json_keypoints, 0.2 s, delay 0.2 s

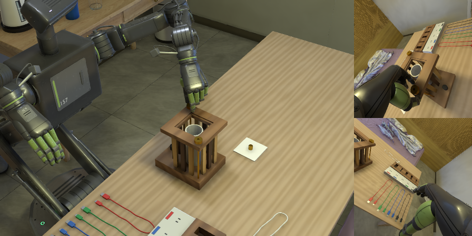R 368 -326 307, 0 0 -100, 100 0 0, 96, tips 15 -12 123, 21 106 124, 4 106 125, -13 107 122, -28 104 102. L 508 147 211, 0 1 -100, -82 58 1, 20, tips 15 -23 124, 15 -71 126, 6 -44 74, -10 -41 66, -21 -39 59. Base. Camera 1195 -808 1128, -47 61 -64, 80 59 -3
{"right": {"points": [367.7, -326.3, 426.8, 309.7, -326.0, 306.8, 425.7, -326.1, 306.8], "thumb": [15.0, -12.0, 123.1], "index": [21.1, 105.6, 124.2], "middle": [4.0, 106.2, 125.3], "ring": [-12.5, 106.7, 121.6], "little": [-28.1, 104.4, 102.2]}, "left": {"points": [508.3, 145.8, 330.8, 491.7, 158.3, 211.0, 524.2, 135.2, 210.7], "thumb": [14.9, -22.6, 124.2], "index": [15.2, -71.1, 125.7], "middle": [6.1, -43.8, 74.2], "ring": [-9.6, -40.6, 65.8], "little": [-21.3, -39.3, 59.3]}, "base": [0.0, 0.0, 0.000]}

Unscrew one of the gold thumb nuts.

{"right": {"points": [368.1, -326.0, 426.7, 310.1, -325.7, 306.7, 426.1, -325.9, 306.7]}, "left": {"points": [509.2, 146.2, 331.6, 506.7, 166.3, 211.6, 511.5, 126.9, 211.5], "thumb": [15.0, -22.7, 124.2], "index": [15.1, -70.6, 125.6], "middle": [6.0, -43.6, 73.8], "ring": [-9.7, -40.8, 65.4], "little": [-21.0, -39.2, 59.5]}}
